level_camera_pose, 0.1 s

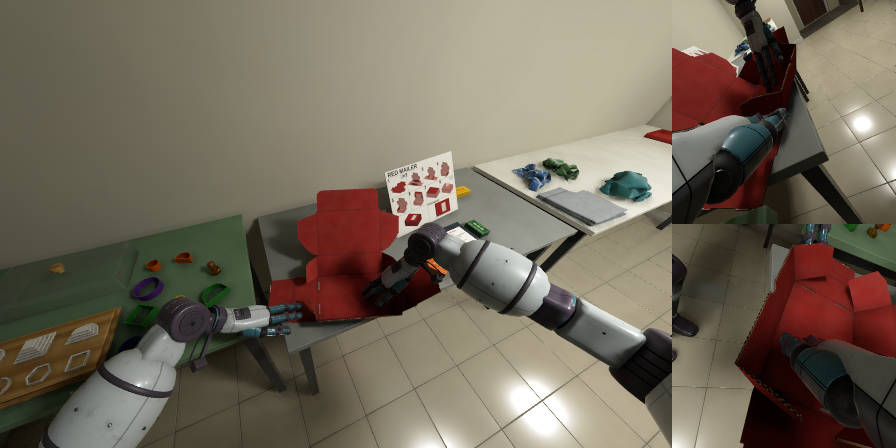R 228 693 406, 39 92 -4, -91 39 10, 35, tips 72 128 92, 38 177 119, 6 189 126. L -223 709 278, 3 100 2, -85 4 -53, 35, tips 72 -128 92, 38 -178 120, 6 -189 126. Base. Head 0 42. Camera 1516, 0 67 74, 100 0 0
R557673351539592496409539510035t500500500i500500500m500500500 L444677320503600502415504447035t500500500i500500500m500500500 B500500500 E500500

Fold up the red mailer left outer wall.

R558675351544590495411544510032m499494507 L445679315503600503423504436035
